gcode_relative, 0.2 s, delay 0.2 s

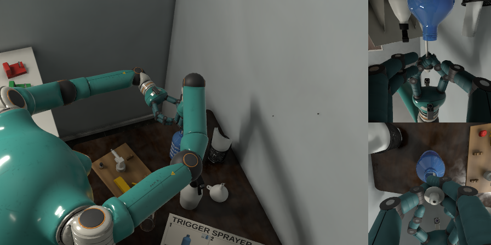R 586 7 902, 0 0 -100, -100 4 0, 0, tips 0 -5 144, 12 4 146, -12 4 146. L 582 64 885, 2 -100 -1, 100 2 3, 34, tips 0 26 146, 12 -25 146, -12 -25 147. Base. Camera -138 -643 2300, 42 39 -82, 78 -62 11

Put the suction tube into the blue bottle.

T1 G91 G1 X0.9 Y0.7 Z-12.2 A0.0 B0.0 C0.2 S0.2
T2 G91 G1 X0.0 Y0.0 Z0.0 A0.0 B0.0 C0.0 S33.5
